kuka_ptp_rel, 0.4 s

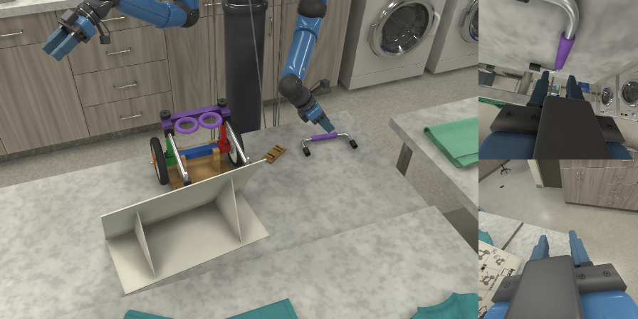R joints 48 -4 129 0 -60 0, 412 -581 415, 61 -67 -42, -74 -67 0, 40. L joints -23 -2 76 -35 -93 -54, 363 236 61, -4 64 -76, -99 -13 -6, 35. Torso joints 837. Base. Camera 1582 -189 1062, -73 7 -68, 10 100 0

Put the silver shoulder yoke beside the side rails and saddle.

L: PTP_REL {A1 -0.04, A2 1.74, A3 -6.05, A4 0.03, A5 3.47, A6 2.58}
L: GRIP(30.6)
